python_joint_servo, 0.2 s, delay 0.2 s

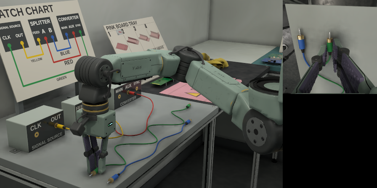R joints 44 102 -78 115 -74 96 -6, 635 112 20, 0 0 -100, 98 -18 0, 11. Torso joints 570. Camera 233 886 489, 33 -89 -31, -94 -35 0
arm.servo_j([0.773, 1.780, -1.355, 2.015, -1.285, 1.671, -0.113])
arm.gripper.move(0.011)
torso.move(0.570)

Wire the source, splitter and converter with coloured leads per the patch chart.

arm.servo_j([0.786, 1.809, -1.320, 2.012, -1.266, 1.672, -0.050])
arm.gripper.move(0.000)
